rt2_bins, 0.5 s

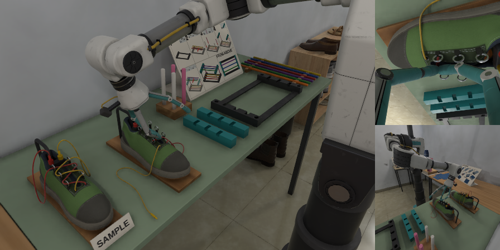R 491 -34 919, -14 -38 -92, 66 -72 20, 70, tips 0 -4 199, 4 4 198, -99 57 192. Camera -10 487 1419, 51 -67 -54, -80 -61 1

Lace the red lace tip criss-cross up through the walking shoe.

0 129 130 127 128 128 136 158 128 123 129 131 130 130 128 128 128
